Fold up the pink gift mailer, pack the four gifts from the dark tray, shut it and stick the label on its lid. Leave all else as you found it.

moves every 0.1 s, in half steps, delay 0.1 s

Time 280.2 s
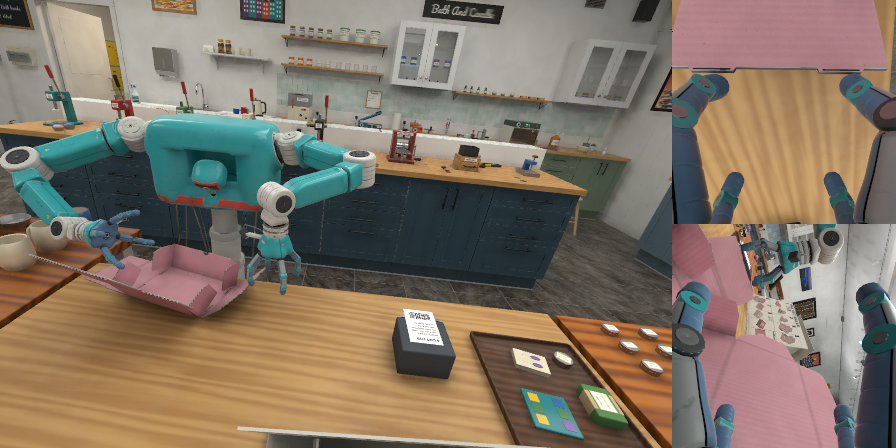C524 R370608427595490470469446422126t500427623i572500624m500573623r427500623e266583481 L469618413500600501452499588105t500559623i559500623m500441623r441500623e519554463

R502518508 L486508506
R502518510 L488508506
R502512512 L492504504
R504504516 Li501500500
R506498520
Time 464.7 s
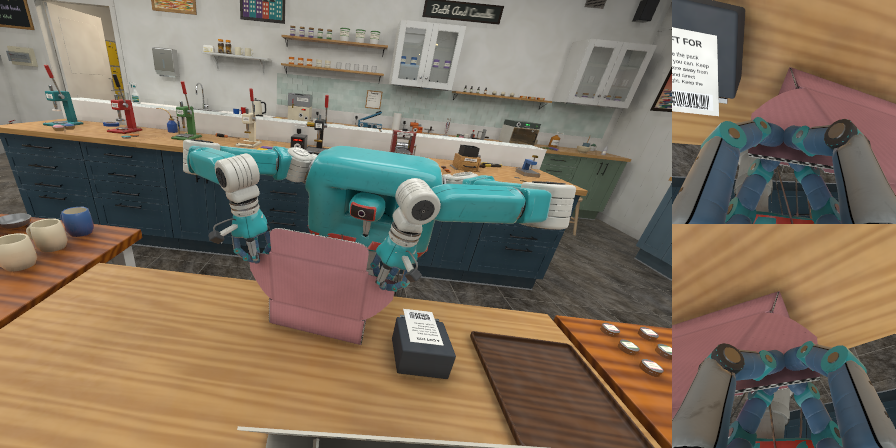C524 R460600406515599507483495598002t500492619i509500620m500508620r492500620e409555460 L535600389490599513444505417003t500508619i509500620m500492619r492500619e612547396

R508496512500532504500 L499496513498468496500
R508496512502532504500 L499494513498468496500
R509494511502532504500 L497494512499468494500
R511494510501532506500 L497496512499468494500
R510494509501532506500 L495496513498468496500
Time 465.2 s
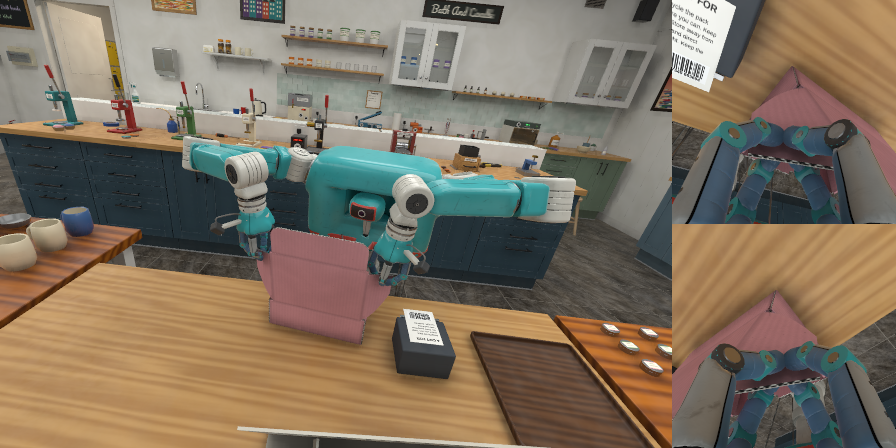C524 R462599408512599504513495599002t500492619i509500620m500508620r492500620e409553461 L534600393491599509471506405003t500508619i509500620m500492619r492500619e611544397

R510496509502532504500 L495496513498468496500
R510496509502532504500 L494496511499468494500
R510496507500530504500 L494496511499470494500
R506496504500520504500 L497496508499480498500
hold
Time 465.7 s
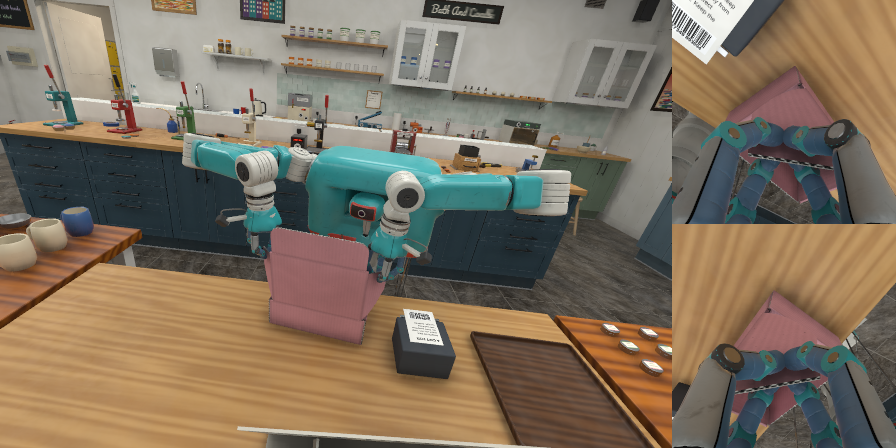C524 R465599410509600502538495592002t500492619i509500620m500508620r492500620e410551461 L532599395493600505496505400003t500508619i509500620m500492619r492500619e608541398

R501498502
hold
R501498502500502500500 L501496502499498498500
R503498503501512502500 L497496503499486498500
R509496505502524504500 L494496507498476496500
R511496506502530504500 L492496508498472496500
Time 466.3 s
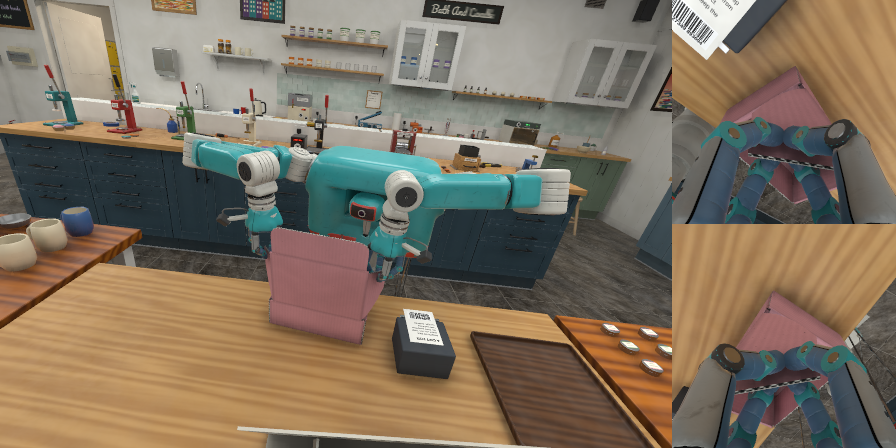C524 R465599410508600502543495590002t500492619i509500620m500508620r492500620e410551460 L532599395493600505503505400003t500508619i509500620m500492619r492500619e607540398

R512496503500530504500 L491496509500470496500
R512496503500530504500 L490496507500470496500e481484506
R512496503502530504500 L490496507498470495500
R511496504502528504500 L490496507498470495500
R510496502501528506500 L490496507498470496500
